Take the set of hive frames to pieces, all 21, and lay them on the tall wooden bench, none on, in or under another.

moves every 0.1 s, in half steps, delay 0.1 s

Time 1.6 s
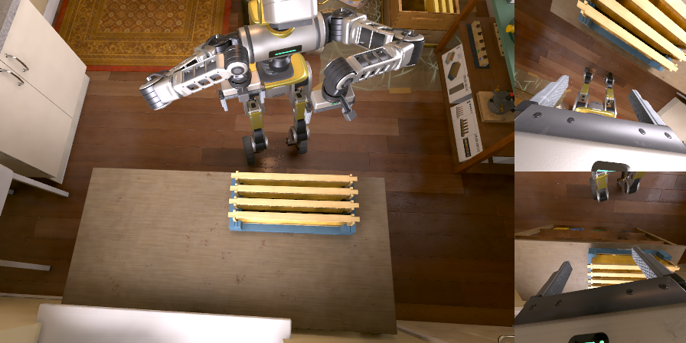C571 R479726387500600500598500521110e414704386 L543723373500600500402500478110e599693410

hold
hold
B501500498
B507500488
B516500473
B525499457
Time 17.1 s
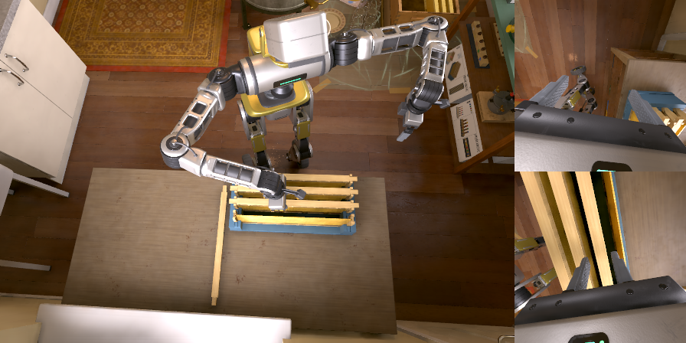C571 R512774318525597499495500400039e430714342 L619764385500600500478500403110e639724452

R500522502
R499544502
R499548502
R499542502e501510498
R500530502
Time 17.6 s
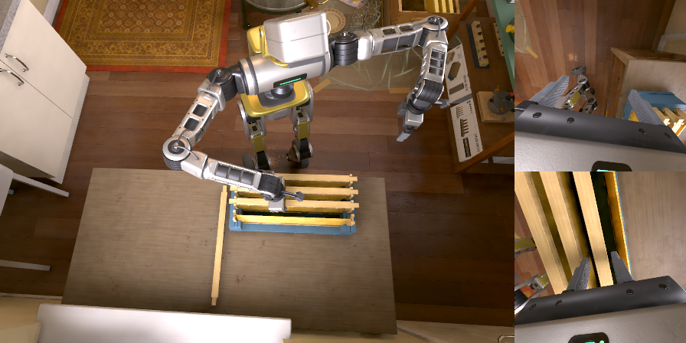C571 R511782318525597499495500400039e430717341 L619764385500600500478500403110e639724452

R500516500
hold
hold
R500500500500500500461
hold
hold
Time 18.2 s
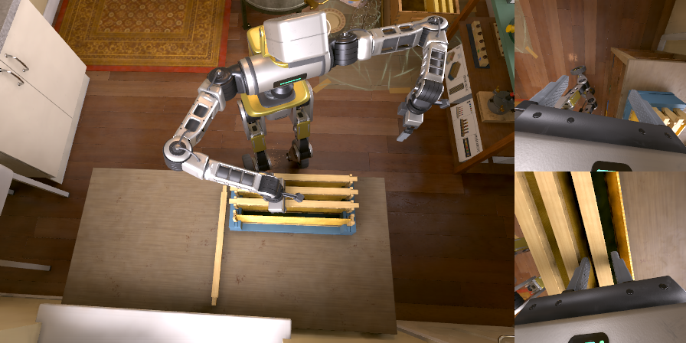C571 R511785318525597499495500400039e430718341 L619764385500600500478500403110e639724452

hold
R500498500
R500480500
R500460498
R500448498
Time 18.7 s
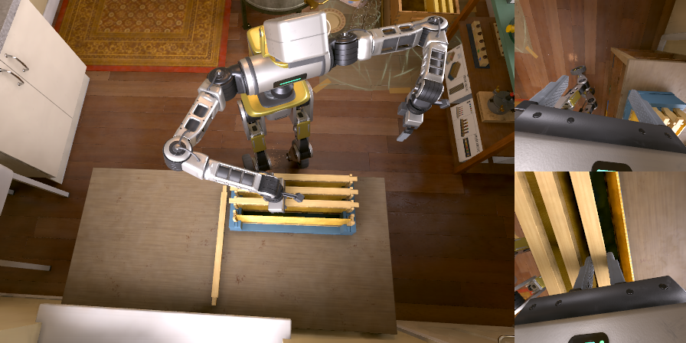C571 R511784318525597499495500400024e430717341 L619764385500600500478500402110e639724452

R500448500
R500468500
R500490500
hold
hold
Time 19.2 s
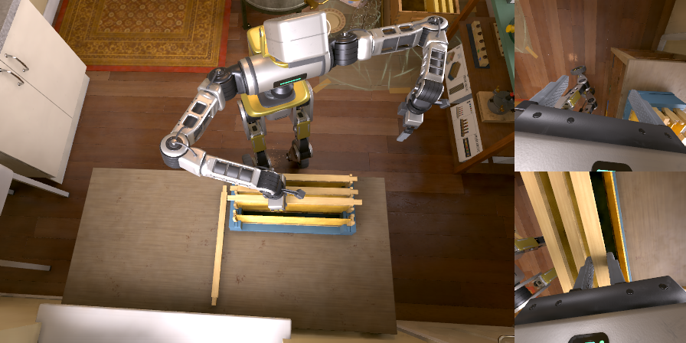C571 R511774318525597499495500400024e429714342 L619764385500600500478500403110e639724452

R505500468
R511502436
R515504416
R515506408
R515516408
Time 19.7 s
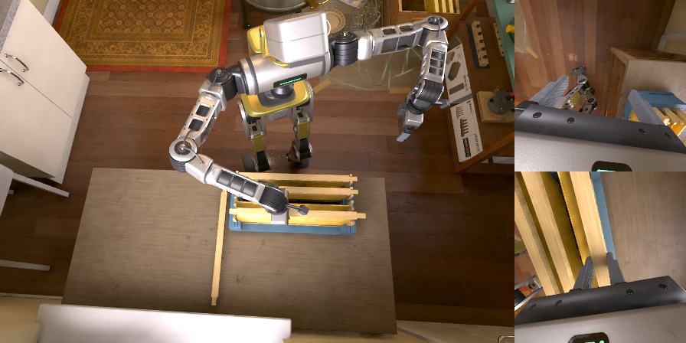C571 R514775303525597500495501400024e435715339 L619764385500600500478500403110e639724452

R516534412e560522484
R514556423498502499500e562532483
R511574436
R506588457
R504594474
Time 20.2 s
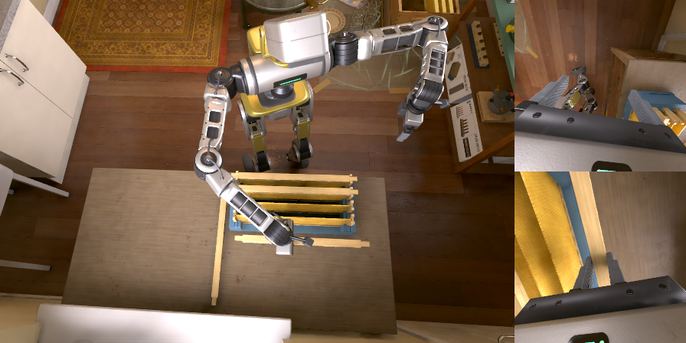C571 R517789283526597499495501400024e452724335 L619764385500600500478500402110e639724452

R503598485
R501596494
R501584498
R502570500
R500556502
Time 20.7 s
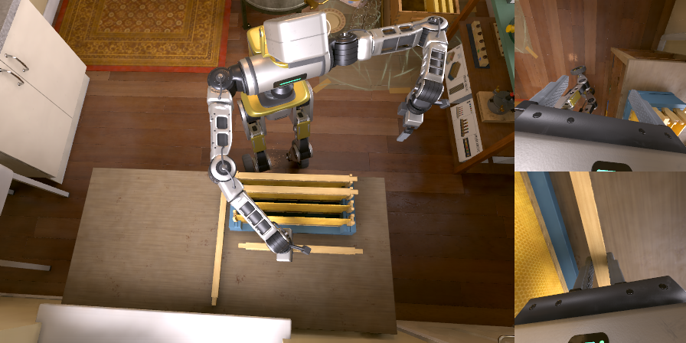C571 R518814280526597499494500400024e460739335 L619764385500600500478500403110e639724452

R500542502
R500524500
R500512500500500500517
hold
hold
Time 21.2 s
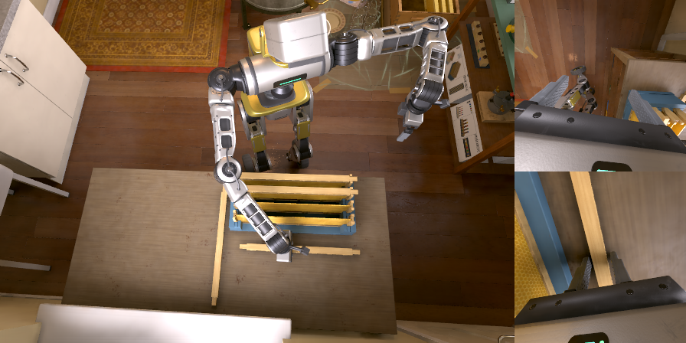C571 R518822280526597499494500400041e464745336 L619764385500600500478500403110e639724452

hold
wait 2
R502468500
R502432500
R500408500
R498398500
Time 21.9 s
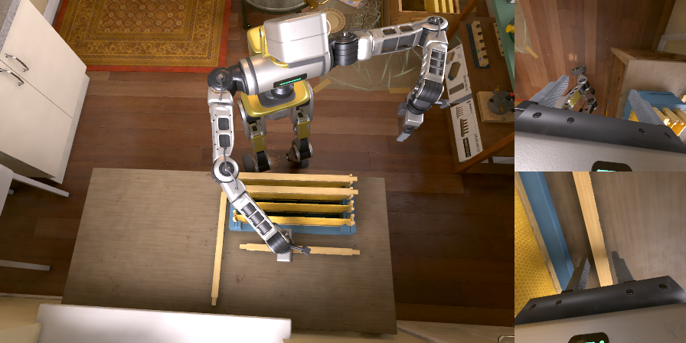C571 R518815280526597498494500400041e461741335 L619764385500600500478500403110e639724452

R499392502
R499394513500500500503e475436500 Le500498500
R498402533
R496410554
R495430575502500500495
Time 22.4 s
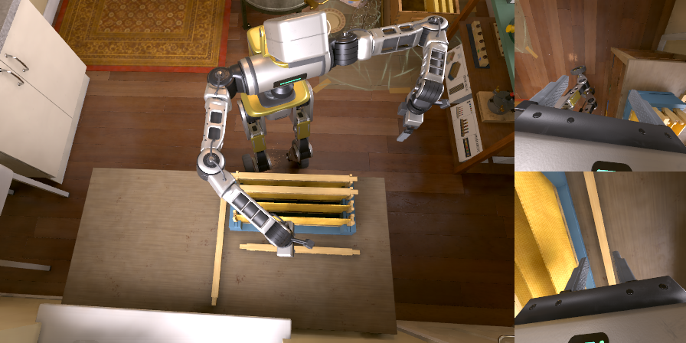C571 R518786284526597498494499400044e452724335 L619764385500600500478500402110e639723452

R493452592
R492476603
R491492607
R491500609e455482519
R489500611502498501500
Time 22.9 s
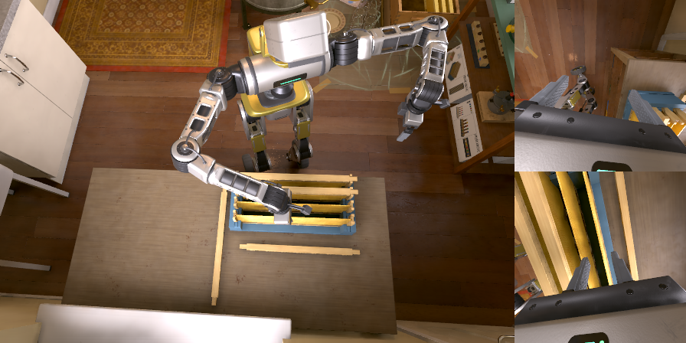C571 R515775309526597498494499400039e436715339 L619764385500600500478500403110e639723452

R489502611
R491504607
R493502590
R494498569
R497498540
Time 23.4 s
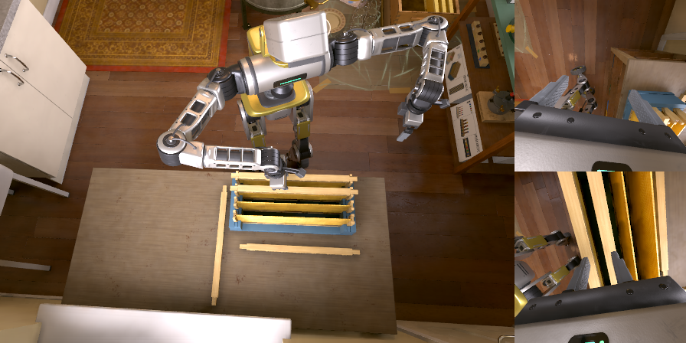C571 R513775337525597498495500400039e427712343 L619764385500600500478500402110e639723452

R499500513
hold
hold
R500520502e501504498
R500540502e503510495
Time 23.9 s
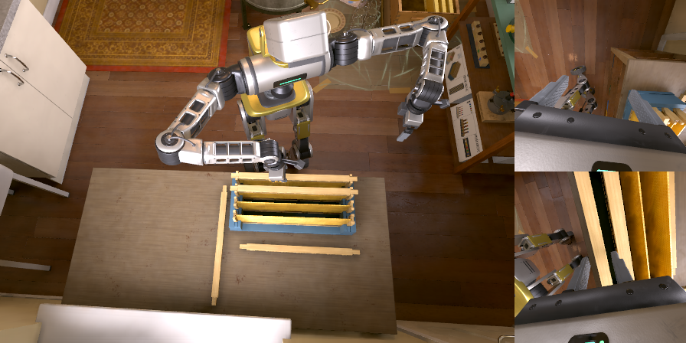C571 R512775342525597499495500400039e427711344 L619764385500600500478500403110e639723452

R500546502e501516494
R498540500e503516495
R500528500
R502516500
hold
